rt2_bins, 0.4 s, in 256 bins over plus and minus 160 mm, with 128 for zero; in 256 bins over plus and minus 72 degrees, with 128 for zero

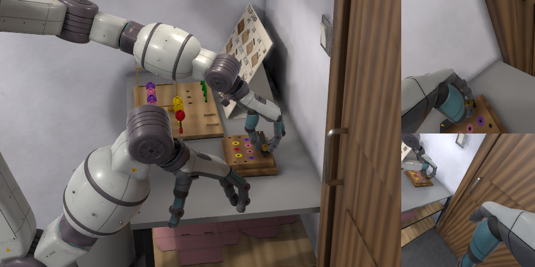R 469 -377 258, 0 0 -100, 100 0 0, 119, tips 21 -13 152, 30 130 154, 6 130 155. L 858 59 82, 1 2 -100, -90 43 0, 12, tips 22 -42 152, 34 -76 155, 8 -73 153. Base. Camera 8 -1395 1068, 36 80 -49, 90 -42 -3

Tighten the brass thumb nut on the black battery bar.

0 128 128 128 128 128 128 0 128 128 128 128 128 128 128 128 128 129 129 128 128 128 89 255 129 129 128 128 127 128 128 127 128 128 128 128
